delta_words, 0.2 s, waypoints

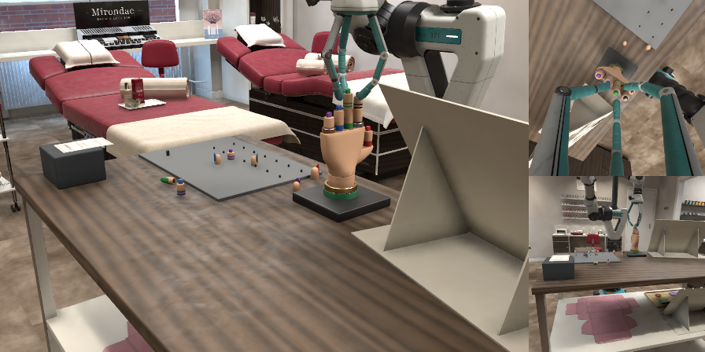R 156 203 1049, -3 100 0, 78 2 63, 32, tips 0 -23 199, 19 11 199, -19 11 199. Base. Camera 1285, -1 33 94, 100 2 0

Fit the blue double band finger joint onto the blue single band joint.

R left 1 up 1 near 1 tipright 1 open 1t500500500i501501501m500500500 B500500500
